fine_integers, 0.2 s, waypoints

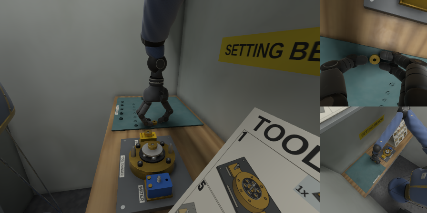R 687 -140 16, 0 0 -100, -98 17 0, 28, tips 0 -26 158, 15 24 160, -15 25 161. Camera 394 -649 328, 49 79 -37, 86 -51 5
68658,-13999,1567,-20186,24042,-35,2847,0,-2638,15842,1517,2438,16045,-1517,2480,16055

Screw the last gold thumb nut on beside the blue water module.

68616,-14001,1482,-20150,24085,57,2264,0,-2138,15842,1517,1938,15945,-1517,1980,15955
